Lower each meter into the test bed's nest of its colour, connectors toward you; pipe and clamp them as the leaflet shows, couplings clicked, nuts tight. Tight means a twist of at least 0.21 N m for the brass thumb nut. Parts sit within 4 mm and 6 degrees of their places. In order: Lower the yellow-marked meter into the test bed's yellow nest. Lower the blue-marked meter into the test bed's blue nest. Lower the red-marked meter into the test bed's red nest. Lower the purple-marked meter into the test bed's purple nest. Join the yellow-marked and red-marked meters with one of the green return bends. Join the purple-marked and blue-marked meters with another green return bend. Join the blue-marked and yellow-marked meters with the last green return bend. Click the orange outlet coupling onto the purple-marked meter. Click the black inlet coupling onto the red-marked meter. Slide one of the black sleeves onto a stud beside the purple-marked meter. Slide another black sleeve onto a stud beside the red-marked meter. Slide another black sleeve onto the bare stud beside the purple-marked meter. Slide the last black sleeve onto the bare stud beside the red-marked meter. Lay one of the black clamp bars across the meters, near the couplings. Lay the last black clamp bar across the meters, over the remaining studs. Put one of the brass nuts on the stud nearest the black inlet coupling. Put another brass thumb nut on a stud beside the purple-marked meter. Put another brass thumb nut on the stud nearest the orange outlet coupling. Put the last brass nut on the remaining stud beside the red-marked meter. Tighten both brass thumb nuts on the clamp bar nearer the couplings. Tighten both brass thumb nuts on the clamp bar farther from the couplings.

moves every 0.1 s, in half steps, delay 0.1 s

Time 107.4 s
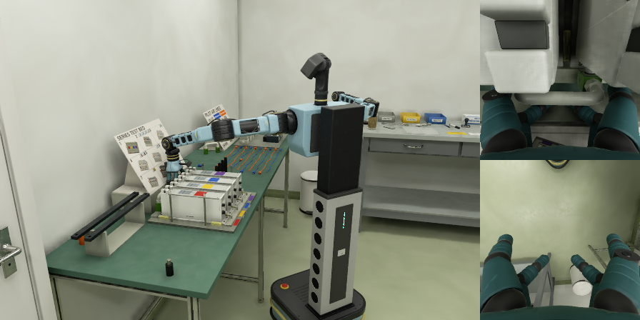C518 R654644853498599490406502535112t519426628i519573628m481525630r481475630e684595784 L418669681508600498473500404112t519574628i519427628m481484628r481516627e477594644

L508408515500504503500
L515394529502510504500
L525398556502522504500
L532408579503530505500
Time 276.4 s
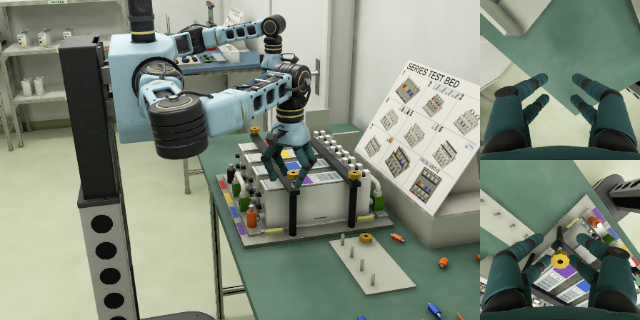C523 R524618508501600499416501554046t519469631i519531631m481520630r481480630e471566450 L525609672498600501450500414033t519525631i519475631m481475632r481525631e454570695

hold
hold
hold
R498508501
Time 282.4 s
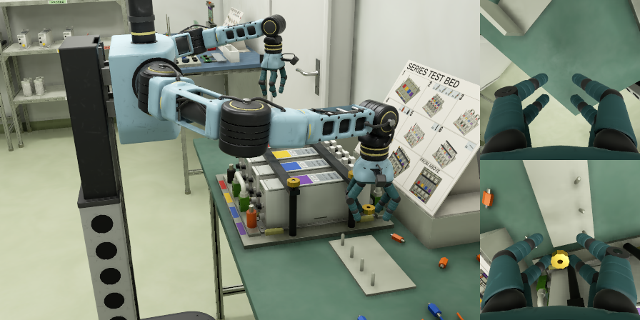C523 R568634500502600499400502504047t519468631i519531631m481520630r481480630e498573465 L525609672498600501450500414033t519525631i519475631m481475632r481525631e454570695

R492358524501498502500
R487380559501496502500
R478408592501494502500
R472442621498492501500
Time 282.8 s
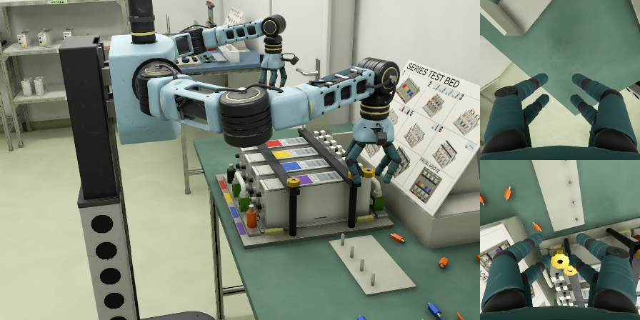C523 R566611506502600499400502503047t519468631i519531631m481520630r481480630e500566466 L525609672498600501450500414033t519525631i519475631m481475632r481525631e454571695

R468468637498490501500e545486549
R466486644500490500500
R464494645501490502500
R462498644503490501500
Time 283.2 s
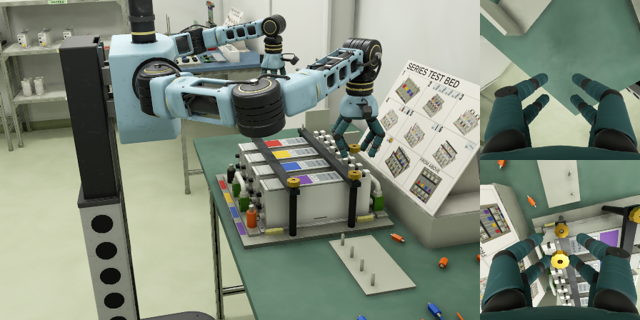C523 R562608528502600498400502498047t519468631i519531631m481520630r481480630e507565474 L525609672498600501450500414033t519525631i519475631m481475632r481525631e454570695

R464498643503490501500
R464498645502490499500e547492581
R464498645502490499500
R464498645502490499500
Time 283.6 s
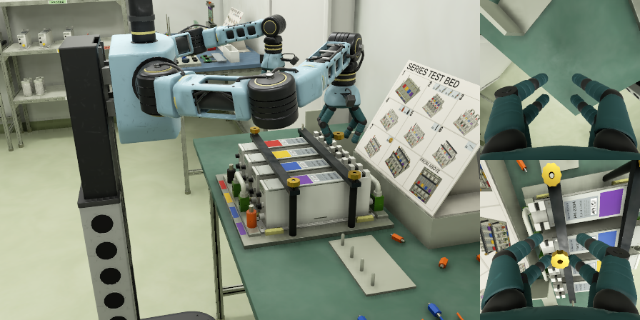C523 R556607550502600498400502492047t519468631i519531631m481520630r481480630e514564486 L525609672498600501450500414033t519525631i519475631m481475632r481525631e454570695

R464498643503490501500
R464498643503490501500
R464498645502488499500
R464500645502488499500
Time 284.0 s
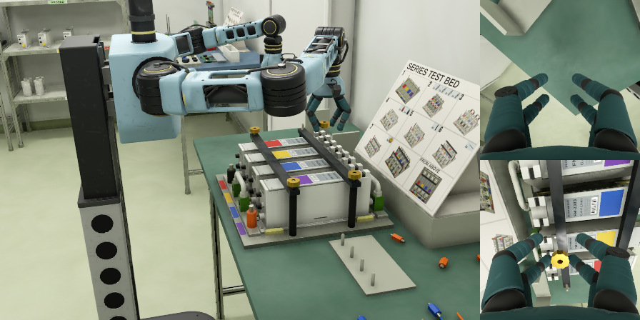C523 R552607570501600499401501488047t519468631i519531631m481520630r481480630e519564498 L525609672498600501450500414033t519525631i519475631m481475632r481525631e454570695

R464500643502490499500e511490627
R465502641502490499500e502490626 Le504500499
R466502633502490499500
R471512617
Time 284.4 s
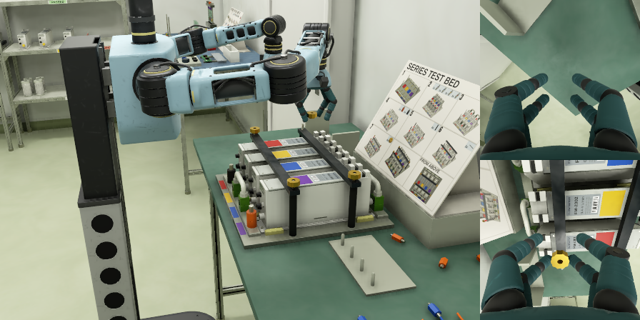C523 R546608595501600499402501481047t519468631i519531631m481520630r481480630e521562522 L525609672498600501450500414033t519525631i519475631m481475632r481525631e454570695

R476526593502494499500
R485524560
R492516529
hold
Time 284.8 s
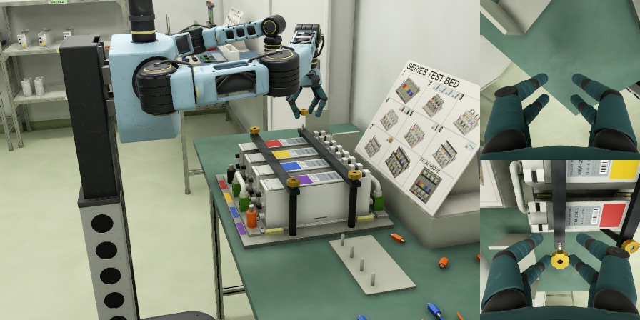C523 R543611607501600499402500479047t519468631i519531631m481520630r481480630e519563532 L525609672498600501450500414033t519525631i519475631m481475632r481525631e454570695

hold
hold
hold
hold
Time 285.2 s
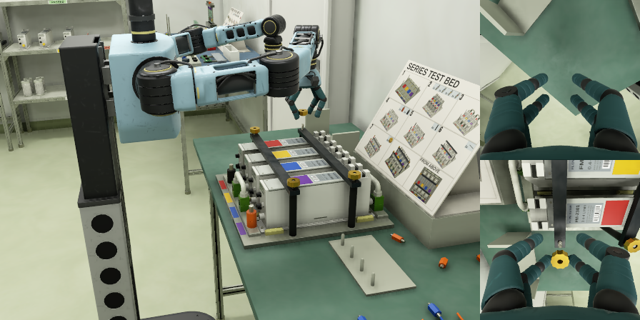C523 R543611608501600499402501479047t519468631i519531631m481520630r481480630e519564533 L525609672498600501450500414033t519525631i519475631m481475632r481525631e454570695

hold
R500498494
hold
hold
hold
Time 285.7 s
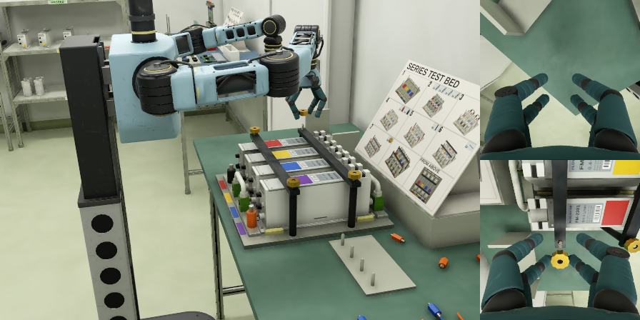C523 R543611608501600499402501479047t519468631i519531631m481520630r481480630e519564533 L525609672498600501450500414033t519525631i519475631m481475632r481525631e454570695

hold
R499520496
R496540495500498500500
R496550495
R496546495
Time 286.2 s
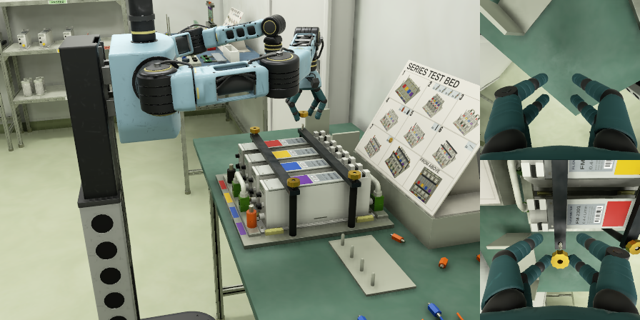C523 R543615607501600499402501478047t519468631i519531631m481520630r481480630e519566533 L525609672498600501450500414033t519525631i519475631m481475632r481525631e454570695

R499530496
hold
hold
hold
